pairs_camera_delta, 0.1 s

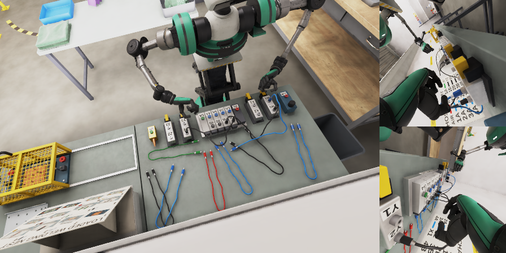R 20 -54 983, 48 88 2, 86 -48 15, 11, tips 18 29 106, 17 65 107, 7 43 74, -10 40 66, -21 39 59. L 460 -197 1047, 7 94 -34, 100 -8 0, 11, tips 18 -28 107, 17 -66 108, 6 -43 74, -10 -41 66, -21 -39 59. Base. Camera 992, -9 -45 -89

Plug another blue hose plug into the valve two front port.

R: position x=+0 y=+0 z=+0 grip=+1 thumb thumb_x=+0 thumb_y=-1 thumb_z=+0 index index_x=+0 index_y=+0 index_z=+0 middle middle_x=+0 middle_y=+0 middle_z=+0 ring ring_x=+0 ring_y=+0 ring_z=+0 little little_x=+1 little_y=+0 little_z=-1 | L: position x=-34 y=+10 z=-20 rotation rx=+6.9 ry=+2.1 rz=+0.7 thumb thumb_x=+0 thumb_y=+0 thumb_z=+0 index index_x=+0 index_y=+0 index_z=+0 middle middle_x=+0 middle_y=+0 middle_z=+0 ring ring_x=+0 ring_y=+0 ring_z=+0 little little_x=+0 little_y=+0 little_z=+0 | base forward=+0 left=+0 turn_left=+0.0
